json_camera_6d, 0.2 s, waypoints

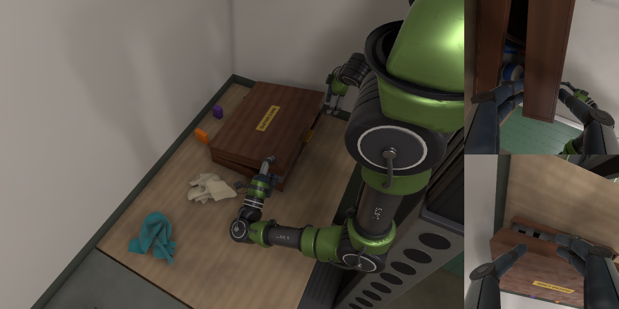R 344 -175 1141, -8 56 83, -9 82 -56, 45, tips 0 -31 145, 12 30 147, -12 31 147. L 132 42 1062, 44 -57 69, -10 -80 -59, 46, tips 0 32 145, 12 -31 147, -12 -30 147. Base. Camera 983, -3 -61 -79
{"right": {"position": [0.344, -0.175, 1.141], "rotation": [0.992, 0.122, 0.017, -0.091, 0.823, -0.561], "gripper": 0.045, "thumb": [0.000, -0.031, 0.145], "index": [0.012, 0.030, 0.147], "middle": [-0.012, 0.031, 0.147]}, "left": {"position": [0.132, 0.042, 1.062], "rotation": [-0.891, -0.194, 0.410, -0.098, -0.801, -0.591], "gripper": 0.046, "thumb": [0.000, 0.032, 0.145], "index": [0.012, -0.031, 0.147], "middle": [-0.012, -0.030, 0.147]}, "base": [0.000, 0.000, 0.000]}

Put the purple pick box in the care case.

{"right": {"position": [0.273, -0.201, 1.140], "rotation": [0.998, 0.005, 0.067, 0.034, 0.824, -0.565], "gripper": 0.045, "thumb": [0.000, -0.031, 0.145], "index": [0.012, 0.030, 0.146], "middle": [-0.012, 0.031, 0.147]}, "left": {"position": [0.132, 0.043, 1.061], "rotation": [-0.887, -0.193, 0.420, -0.102, -0.804, -0.585], "gripper": 0.031, "thumb": [0.000, 0.022, 0.143], "index": [0.012, -0.022, 0.145], "middle": [-0.012, -0.022, 0.145]}, "base": [0.000, 0.000, 0.000]}
